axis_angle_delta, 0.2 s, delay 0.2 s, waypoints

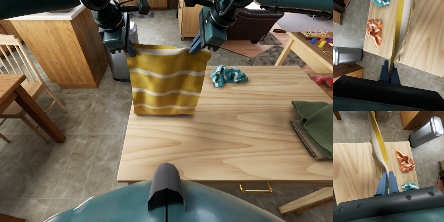R 591 -85 1177, 43 34 -84, 89 1 46, 6. L 590 112 1167, 45 -17 -87, -89 0 -46, 3. Base. Head 0 48. Camera 108 0 1419, 67 0 -74, 0 -100 0

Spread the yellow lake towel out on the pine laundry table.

right position: -4.5 0.0 -4.0; rotation: 0.00 1.00 -0.02 6.0; gripper: 0.7
left position: -4.4 -0.1 -3.8; rotation: -0.01 1.00 0.00 6.2; gripper: 0.0
base: 0.0 0.0 0.0
head: 0.1 0.0
